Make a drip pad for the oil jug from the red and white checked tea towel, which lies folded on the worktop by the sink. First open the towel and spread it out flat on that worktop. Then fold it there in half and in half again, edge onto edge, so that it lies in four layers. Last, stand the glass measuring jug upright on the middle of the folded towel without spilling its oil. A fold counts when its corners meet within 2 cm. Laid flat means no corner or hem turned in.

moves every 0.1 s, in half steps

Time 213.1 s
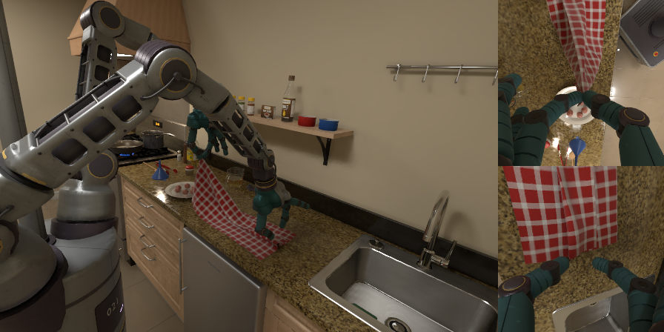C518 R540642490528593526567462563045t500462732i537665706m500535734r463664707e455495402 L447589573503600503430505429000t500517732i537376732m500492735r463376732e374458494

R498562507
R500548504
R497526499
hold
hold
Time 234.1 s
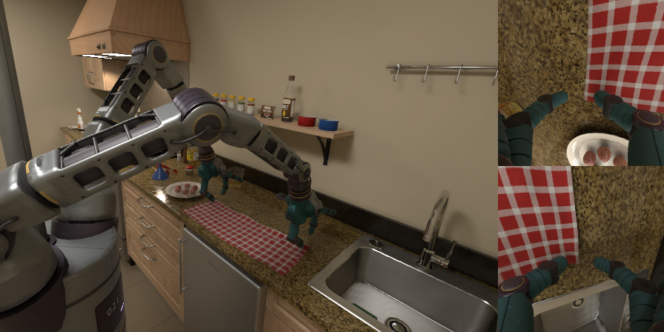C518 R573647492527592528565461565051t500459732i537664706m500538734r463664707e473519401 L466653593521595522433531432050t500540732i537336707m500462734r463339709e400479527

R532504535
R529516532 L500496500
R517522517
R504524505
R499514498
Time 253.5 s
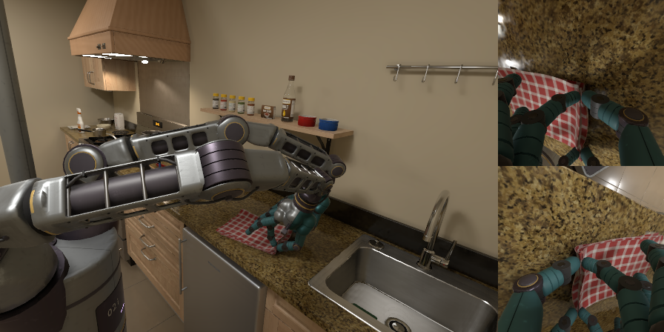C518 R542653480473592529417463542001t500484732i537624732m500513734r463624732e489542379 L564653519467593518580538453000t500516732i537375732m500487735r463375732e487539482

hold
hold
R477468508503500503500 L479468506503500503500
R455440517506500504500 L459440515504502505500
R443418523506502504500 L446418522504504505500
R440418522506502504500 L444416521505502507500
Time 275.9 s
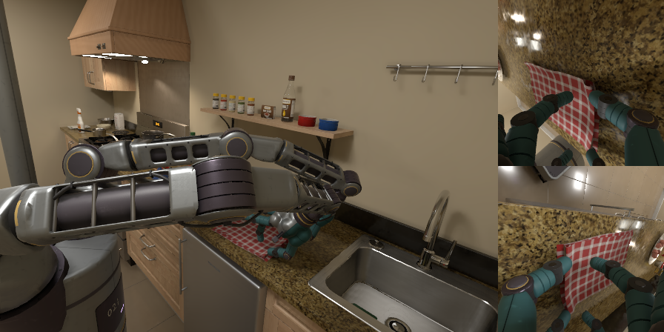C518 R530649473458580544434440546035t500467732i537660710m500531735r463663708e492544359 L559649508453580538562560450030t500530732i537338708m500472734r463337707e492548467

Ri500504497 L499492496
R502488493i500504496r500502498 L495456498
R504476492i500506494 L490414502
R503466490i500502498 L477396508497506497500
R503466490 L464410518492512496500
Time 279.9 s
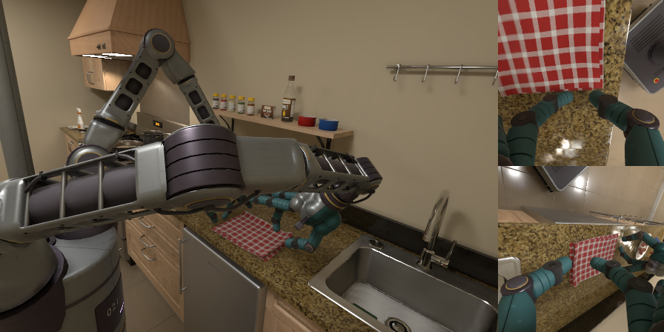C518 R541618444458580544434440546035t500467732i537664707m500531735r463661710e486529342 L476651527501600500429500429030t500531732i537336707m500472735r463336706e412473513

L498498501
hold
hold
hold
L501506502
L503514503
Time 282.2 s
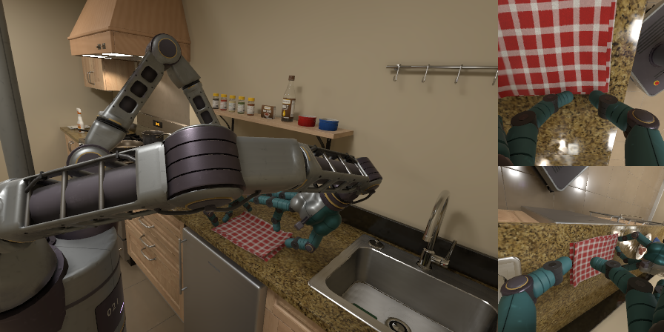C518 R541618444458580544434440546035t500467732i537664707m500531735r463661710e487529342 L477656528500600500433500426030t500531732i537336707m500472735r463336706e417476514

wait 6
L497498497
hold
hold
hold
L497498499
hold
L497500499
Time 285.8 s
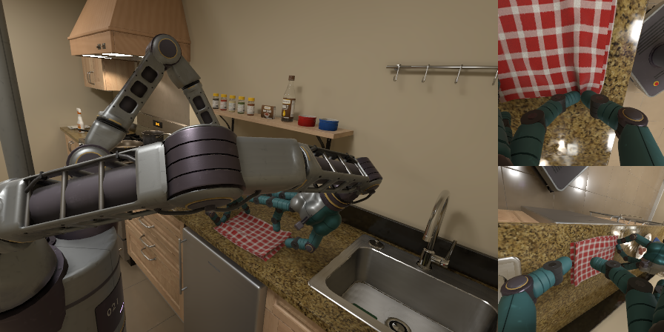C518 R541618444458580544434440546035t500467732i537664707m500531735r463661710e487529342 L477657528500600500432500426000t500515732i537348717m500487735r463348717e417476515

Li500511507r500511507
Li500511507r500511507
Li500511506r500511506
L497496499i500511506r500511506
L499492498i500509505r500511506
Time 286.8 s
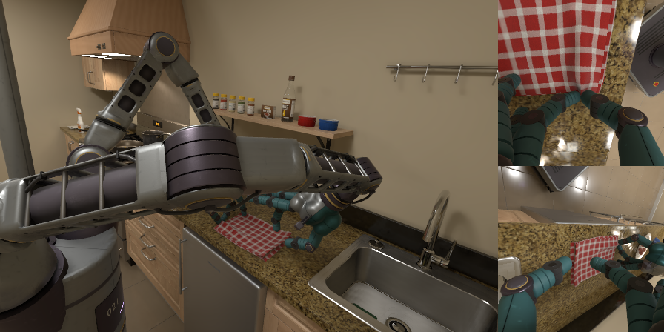C518 R541618444458580544434440546035t500467732i537664707m500531735r463661710e487529342 L477654528500600501433501426000t500515732i537375732m500487735r463375732e416475513

L497496499t500490496
hold
hold
R469504503488508496500
R441512509476514494500
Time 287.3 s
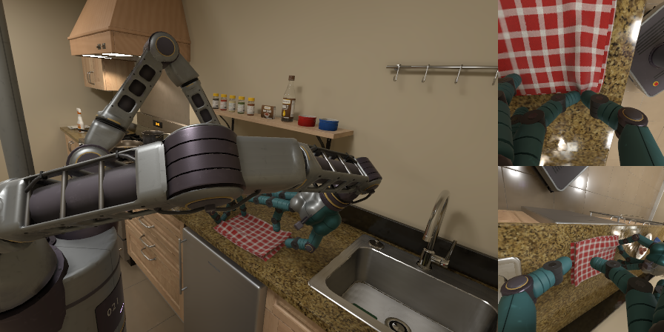C518 R540619444459581543435442548035t500467732i537664707m500531735r463661710e486527342 L477654528500600501433500426000t500515732i537375732m500487735r463375732e415475513

R420514514469518490500
R422512514469516490500
R426514512469516490500
R429516511469516492500
R429516511469516492500
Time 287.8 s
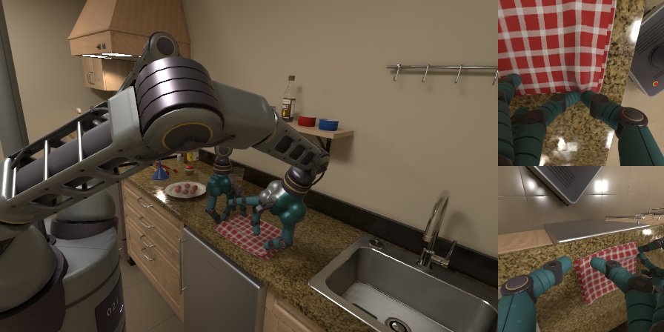C518 R522624447472593525441463572035t500467732i537664707m500531735r463661710e476506347 L477654528500600500433500426000t500515732i537375732m500487735r463375732e416475514

R428514512468516493500
R426516514467516491500
R427516516467514491500
R426518514469514492500
R428516514469516492500
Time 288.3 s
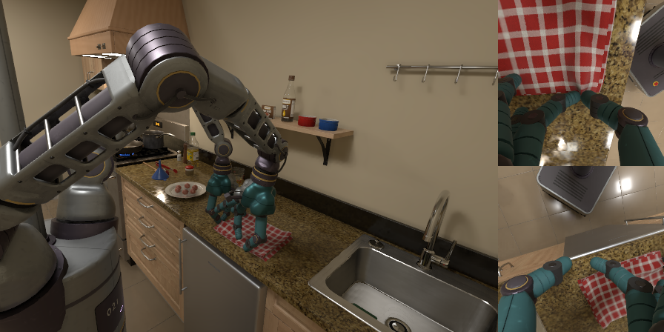C518 R504630450481598502452488587035t500467732i537664707m500531735r463661710e467494365 L477654528500600500433500426000t500515732i537375732m500487735r463375732e416475513

R428518514469516492500
R427518516468514493500
R432522519468514493500
R439526527470514494500
R451536541482508496500
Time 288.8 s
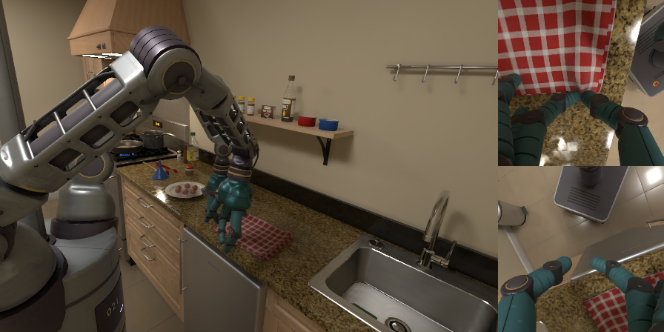C518 R488636455486597479466515593035t500467732i537664707m500531735r463661710e459492388 L477654528500600501433500426000t500515732i537375732m500487735r463375732e416475513

R463544556493502498500
R474550563
R480548563
R484540555
R488528543
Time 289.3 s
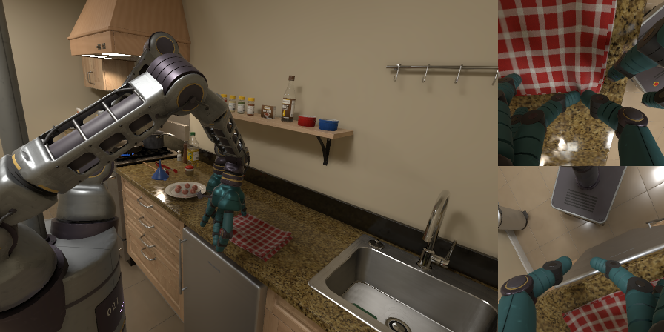C518 R482648470486596474467520592035t500467732i537664707m500531735r463661710e460502406 L477654528500600501433501426000t500515732i537375732m500487735r463375732e416475513

R492514524
hold
hold
hold
hold
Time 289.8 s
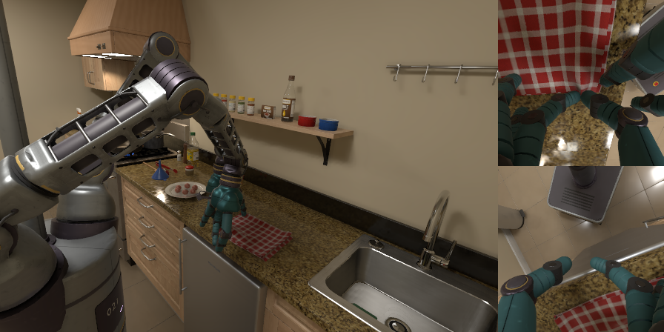C518 R481650473486596476467519593035t500467732i537664707m500531735r463661710e460504408 L477654528500600501433500426000t500515732i537375732m500487735r463375732e416475513

hold
hold
R498500501
R498502505
R496502508
R496502508
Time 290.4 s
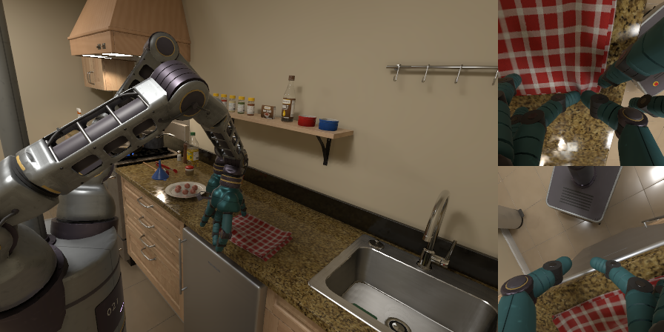C518 R481651474486596476467518593035t500467732i537664707m500531735r463661710e460505408 L477654528500600501433500426000t500515732i537375732m500487735r463375732e416475513

R496504506
R495506504
R496508501
R498508501
R497508499
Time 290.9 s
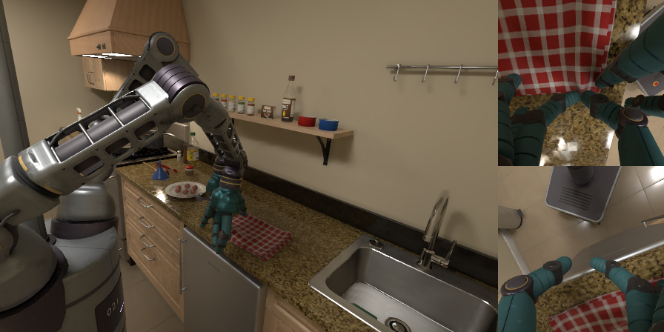C518 R481653476486596476467519593035t500467732i537664707m500531735r463661710e461507410 L477654528500600501433500426000t500515732i537375732m500487735r463375732e416475513

R497508499r500505495
R497510497r500506495
R499510496r500506494
R499494498
R497488499r500500499
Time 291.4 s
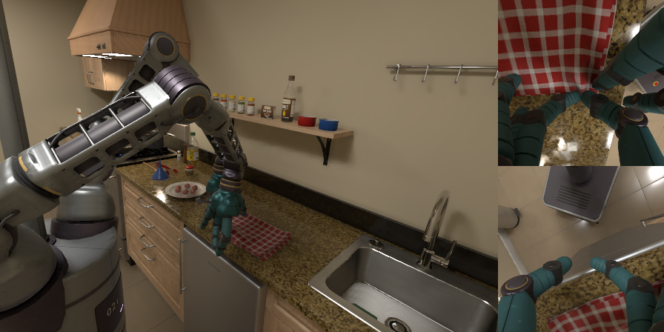C518 R481655475486596477467517593035t500467732i537664707m500531735r463667704e461507409 L477654528500600501433500426000t500515732i537375732m500487735r463375732e416475513

hold
Rr500498502
Rr500498502
hold
hold
Rr500499501
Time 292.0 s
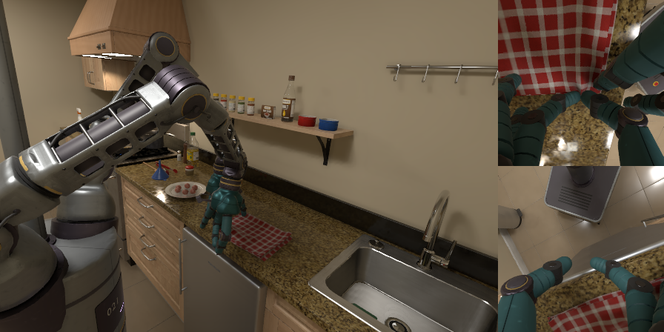C518 R481654476486596476467518593035t500467732i537664707m500531735r463665706e461507410 L477654528500600501433500426000t500515732i537375732m500487735r463375732e416475513

Rr500499501
R499498496
hold
R500500494r500499502
R498500494
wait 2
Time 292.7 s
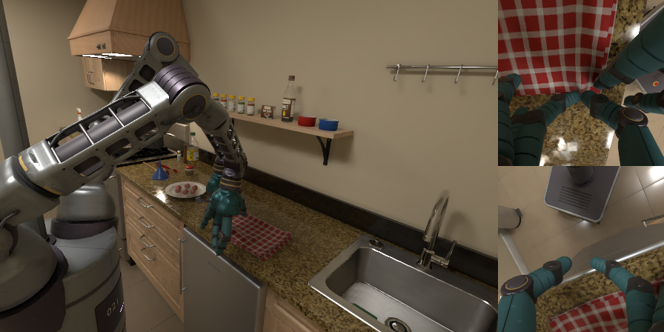C518 R481655475486596477467518593035t500467732i537664707m500531735r463665706e461507410 L477654528500600501433500426000t500515732i537375732m500487735r463375732e416475513

L500494500
R499500498r500497502 L501492502m500514494
Rr500497503 L503490503t500491497m500513495
R499498496 L503490503
L503490503m500512495
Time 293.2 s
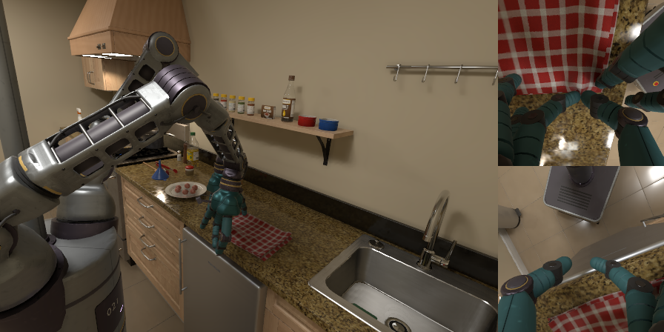C518 R481655475486596477467517593035t500467732i537664707m500531735r463665706e461507409 L478653529500600501433500426000t500515732i537375732m500487735r463375732e415475513

L503492501t500492497
L503492501
Rr500497502 L503490503500502500500
L503490503
Rr500499500 L503490501
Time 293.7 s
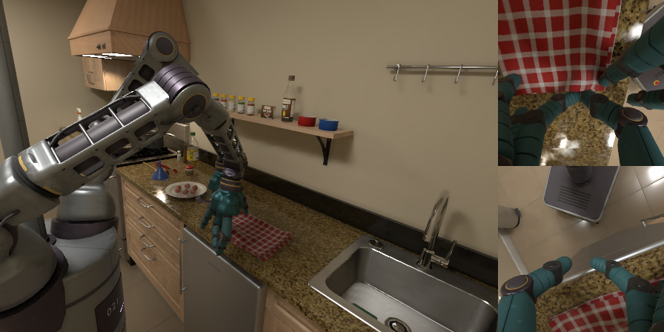C518 R481655475486596478467517593035t500467732i537664707m500531735r463661709e461506409 L479652530500600500432500426000t500515732i537375732m500487735r463375732e415475513

Rr500501499 L500494500
Rr500502497
Rr500503496
Rr500504495
Rr500504494 Lm500511496
Rr500505493
Rr500507491
Rr500510488
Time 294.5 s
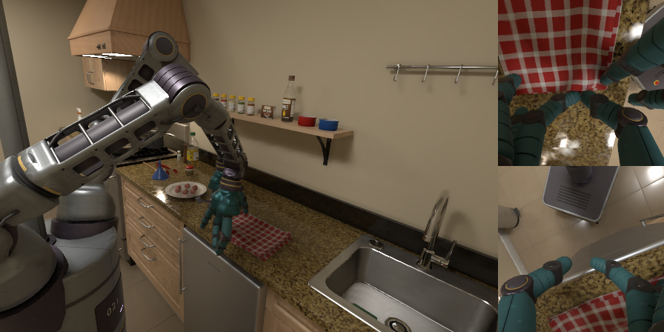C518 R481655475486597478467516593035t500467732i537664707m500531735r463661709e461506409 L479651531500600500433500426000t500514732i537375732m500487735r463375732e415475513

Rr500512486
Rr500513484
Rr500512484
Rr500511485
Rr500502497
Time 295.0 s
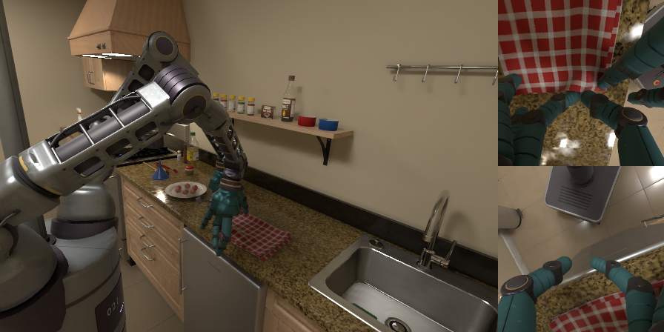C518 R481655475486596476467518593035t500467732i537664707m500531735r463671699e461507410 L479651531500600500433500426000t500514732i537375732m500486735r463375732e415474513

Rr500496504
Rr500494506 Lm500512495
Rr500497503
hold
Rr500501498
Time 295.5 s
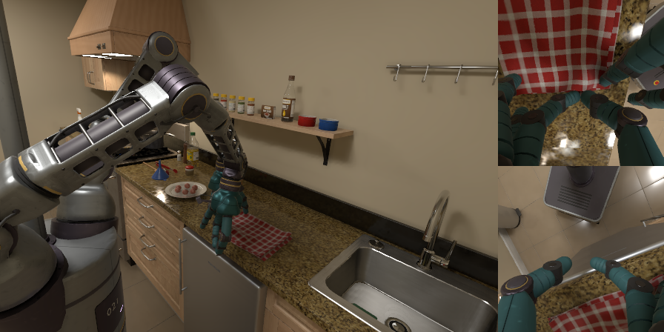C518 R481655475486596477467517593035t500467732i537664707m500531735r463664707e461507409 L479651531500600500433500426000t500514732i537375732m500486735r463375732e415474513

Lt500492496m500514494
R496498495r500503497 L495498493t500491496m500515494
Rr500502497 L492500490t500490496
R493500494r500503496 L490500489
R493500494r500503495 L490500489m500516493
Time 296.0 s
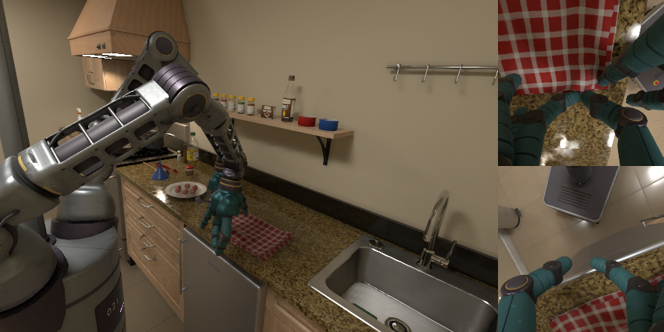C518 R480655475486596478467517593035t500467732i537664707m500531735r463662708e461506409 L478652529500600501432500426000t500514732i537375732m500486735r463375732e415474513

R493500494r500503494 L490500489
R493500492r500506492 L490500489
Rr500508490 L490500489
R493500492r500510488 L490500489
Rr500511486 L490502489
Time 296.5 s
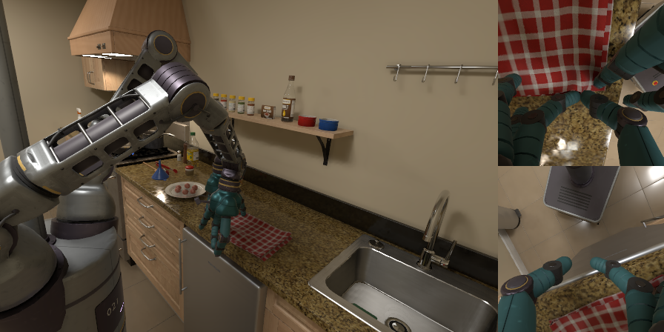C518 R479655474486596477467517593035t500467732i537664707m500531735r463665705e461506408 L476653527500600501432500426000t500514732i537375732m500486735r463375732e414474513

R494498496r500511486 L490500491
Rr500510486
Rr500510487 L496496495
Rr500500499 L499496496498500501500
Rr500495505
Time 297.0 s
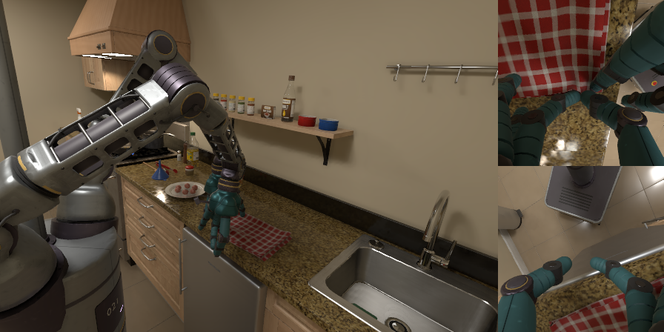C518 R479655474486596476467518593035t500467732i537664707m500531735r463669702e461506409 L476653526500600500433500426000t500514732i537375732m500486735r463375732e414474512

Rr500494506
Rr500497503
hold
Rr500501498
hold
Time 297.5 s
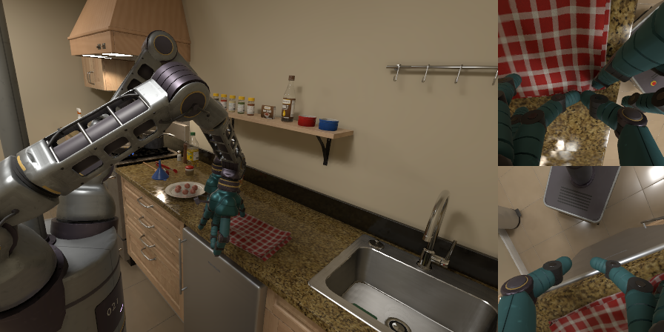C518 R479655474486596477467517593035t500467732i537664707m500531735r463664707e461505409 L476653526500600500433500426000t500514732i537375732m500487735r463375732e414474513

Rr500502497
Rr500501497
R498500494r500502496
Rr500503495
Rr500504494
Rr500506492
Rr500508490
Rr500510488
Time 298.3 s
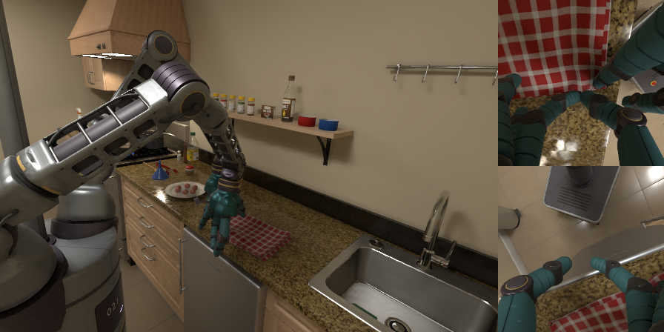C518 R479655474486596478467517593035t500467732i537664707m500531735r463663707e461505408 L476653526500600500433500426000t500513732i537375732m500488735r463375732e414474513

Rr500511486
Rr500511486 Lm500514494
Rr500511486
Rr500510486
Rr500499500
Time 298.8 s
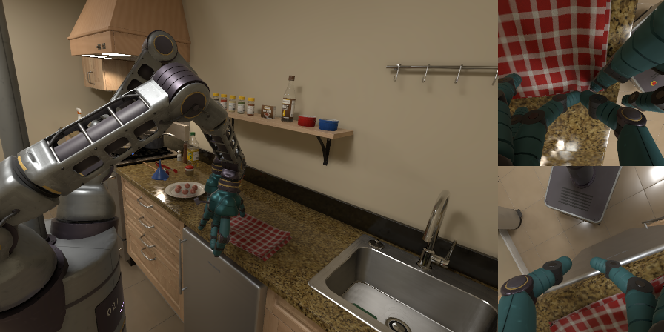C518 R479655474486596476467518593035t500467732i537664707m500531735r463671699e461506409 L476653526500600500433500426000t500511731i537375732m500490734r463375732e414474513

Rr500494506 Lt500493497
R494490496r500494506 Lt500500498i500491496m500504497r500492496
R493482492r500497503 Lt500514500i500475486m500489499r500475486
R489480487 L497496497t500516500i500471483m500478501r500471482
R486480486r500503497 Lt500523501i500475484m500477501r500474483
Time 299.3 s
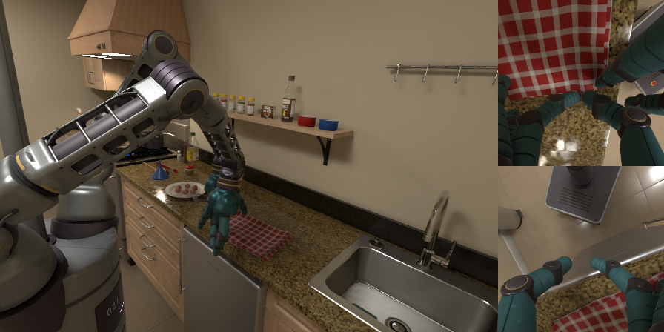C518 R478653473486596477467518593035t500467732i537664707m500531735r463662709e460504408 L475653526500600500433500426011t500520731i537354721m500481733r463355721e414474513

R488484485 L494494496t500517501i500482485r500482486
R493488486 L494494496m500493500r500489491
R498492488 L493492494t500505500i500494494
R498492488 L496492495i500496497
R498490488 L496488495
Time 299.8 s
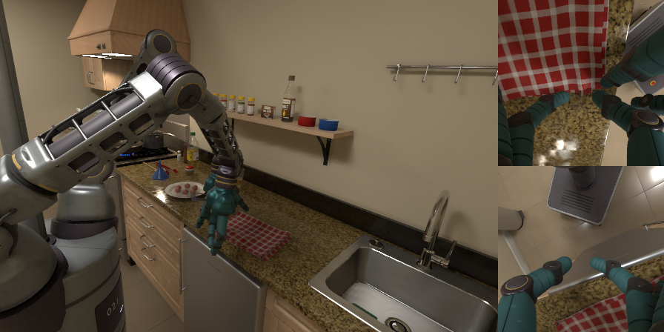C518 R477651470486596476467518593035t500467732i537664707m500531735r463661709e459501405 L475653525500600500433500426044t500537732i537342712m500465734r463336707e413473512

R497490486 L494486496i500494494
R497490486 L494482496i500496496
R497492486 L493478498
R498492488 L493468505
R498492488 L493458511
